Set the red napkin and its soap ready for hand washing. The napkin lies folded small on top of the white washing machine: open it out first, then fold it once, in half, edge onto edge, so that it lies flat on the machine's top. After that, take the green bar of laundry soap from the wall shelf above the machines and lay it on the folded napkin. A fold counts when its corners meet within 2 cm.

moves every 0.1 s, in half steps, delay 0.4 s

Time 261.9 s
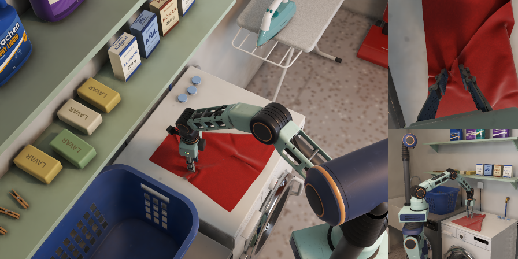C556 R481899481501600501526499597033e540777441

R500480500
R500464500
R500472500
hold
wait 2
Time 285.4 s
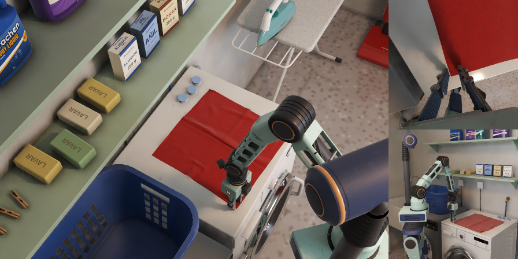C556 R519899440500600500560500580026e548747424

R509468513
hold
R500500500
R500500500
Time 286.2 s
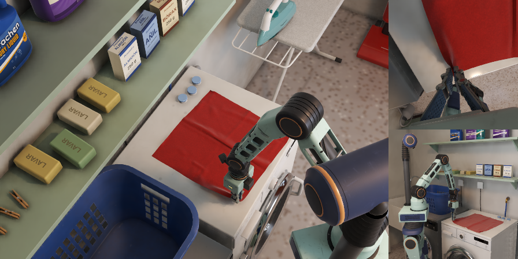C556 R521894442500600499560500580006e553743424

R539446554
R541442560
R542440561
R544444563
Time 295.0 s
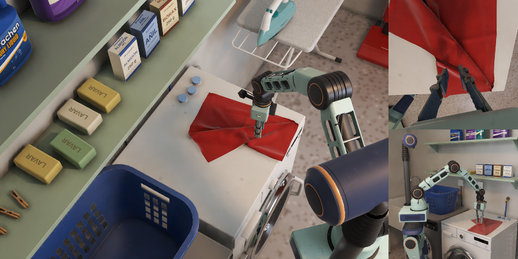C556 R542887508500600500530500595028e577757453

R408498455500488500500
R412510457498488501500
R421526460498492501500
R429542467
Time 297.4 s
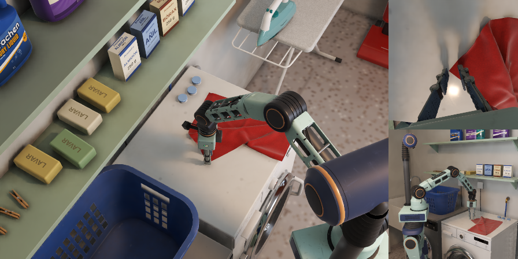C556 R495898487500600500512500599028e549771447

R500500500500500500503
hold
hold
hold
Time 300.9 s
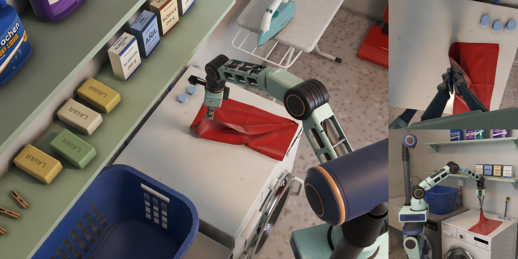C556 R498863514488599507512495599001e563761450

R500500521
hold
R500500500503500500500
hold
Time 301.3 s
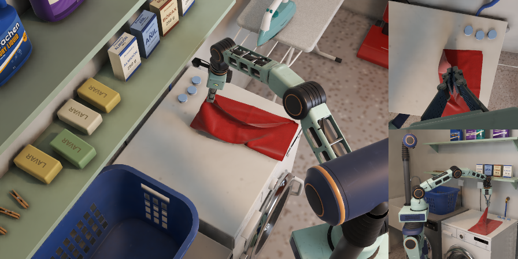C556 R499860530484598509512493599001e563771456

hold
hold
R498506528510502505500
R495514558521502509500
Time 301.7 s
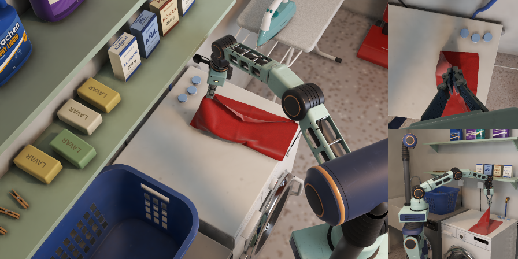C556 R499860533483598510512492599001e563773457

R495528571523502509500
R497536569524502506500
R497544564524502506500
R498552555525502507500
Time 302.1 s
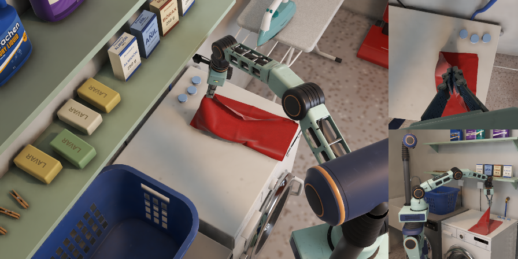C556 R498860535481597513513489599001e563773457

R499560548526504509500
R500564543525504507500
R499566535525502507500
R500566527524502506500
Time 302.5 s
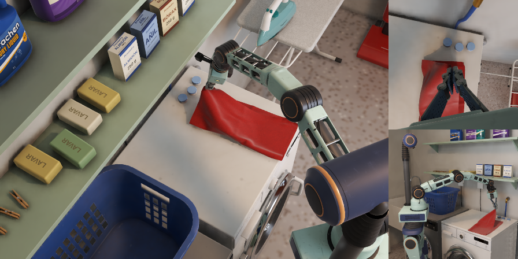C556 R498868549477593529515474595001e563780459

R501564520521502506500
R499554514518502506500
R500532506
R498510501504500502500
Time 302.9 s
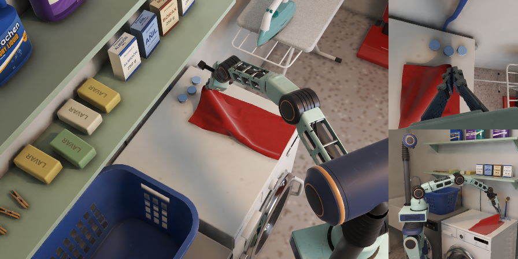C556 R498881558473585545518459589001e562785461

hold
hold
hold
R506502513503500500500
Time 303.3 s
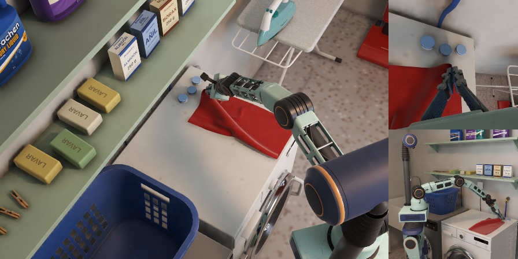C556 R498892561470578555521449583001e559790460

R511506525506500500500
R509514526504500502500
R508518522504502502500
R507526515
R502526509503500500500
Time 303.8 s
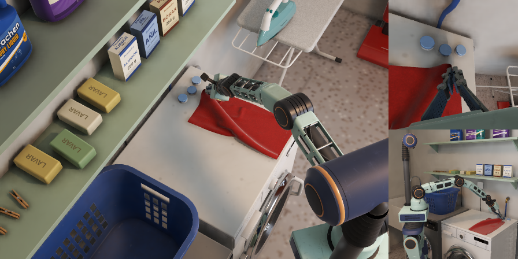C556 R498892562470577556521448583001e559791461

R501516504
hold
R500500500
hold
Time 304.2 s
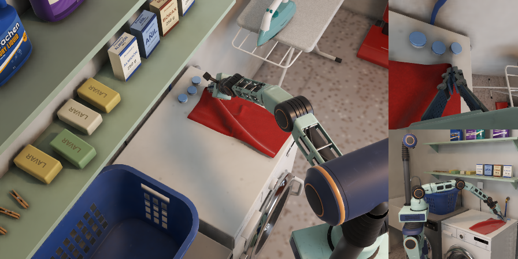C556 R500897567470576558522446582001e560798463

R500500500500500500516
R500496500
R502492499
R502494506
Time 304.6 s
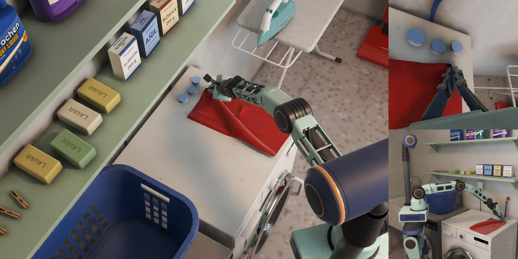C556 R500898567470575558522446581001e560799463

R503498516
R504502520
R504496520
R503468513
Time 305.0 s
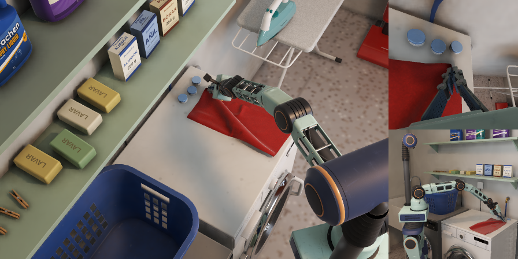C556 R500897567470575558522446581001e560798463

R505440503497500500508
R524432482487506498500
R550448460476514494500
R565460449469518492500
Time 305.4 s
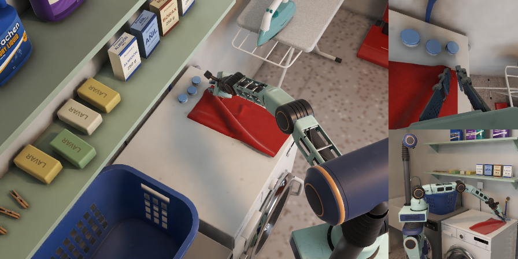C556 R501897571470575558521446581018e562802464

R570466447468518491500
R567470449467518489500
R562476452465518490500
R557482456467518492500
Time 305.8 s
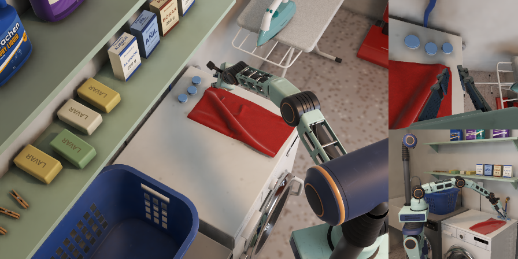C556 R506885568474581553525452584026e565789463

R557486459468518491500
R555486460468518491500
R555490460465518490500
R557490459465518490500
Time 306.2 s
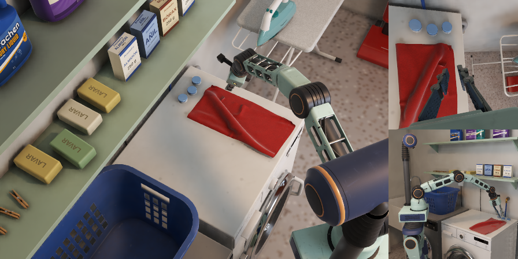C556 R520878557486592536534471589026e570778462

R554492461468518491500
R537494473479512494500
hold
hold
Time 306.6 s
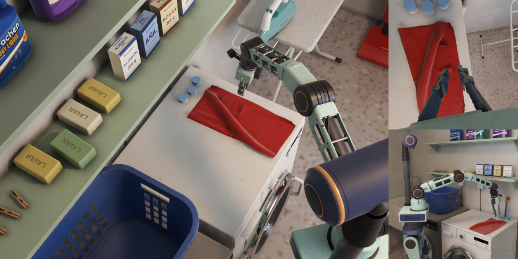C556 R532875549495599515545489589026e573778463

R499502498499500498500
hold
hold
R481526509504500507503
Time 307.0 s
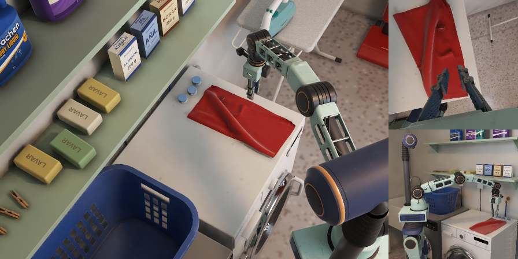C556 R540873543499600500552500585026e574781465

R460552518507500515500
R452566524510500518500
R452564524510500518500
R454560524511500519500
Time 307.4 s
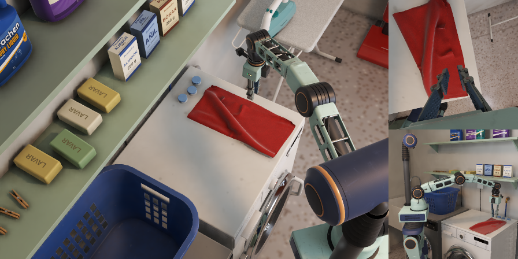C556 R540873543500600500552500585026e574782465

R456558522510502518500
R472536514508502512500
hold
hold
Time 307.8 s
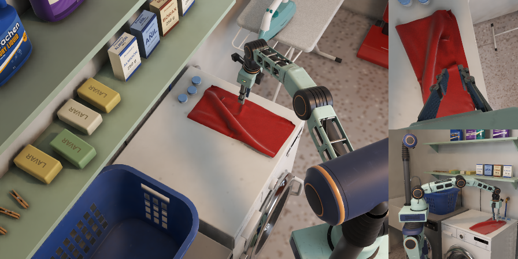C556 R531886547489599505552501585029e573790467

hold
hold
R498504501
R497506503501500502500
